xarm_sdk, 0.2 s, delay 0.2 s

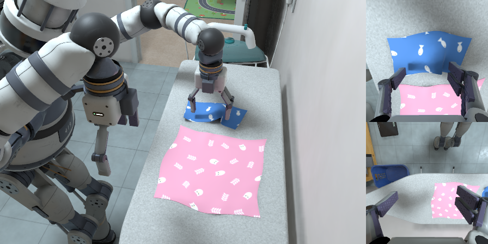R 371 -249 1102, 0 0 -100, 0 100 0, 120. L 514 107 917, 5 0 -100, 100 -6 5, 94. Camera 574 -641 1558, -14 72 -68, 98 19 0
right.set_servo_cartesian([370.7, -249.2, 1102.1, 180.0, 0.0, 180.0])
right.set_gripper_position(850)
left.set_servo_cartesian([514.4, 107.1, 916.8, 177.0, 0.1, 86.4])
left.set_gripper_position(666)

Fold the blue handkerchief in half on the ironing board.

right.set_servo_cartesian([370.8, -249.1, 1101.9, 180.0, 0.0, 180.0])
left.set_servo_cartesian([524.2, 123.9, 925.7, 177.0, 0.1, 91.9])
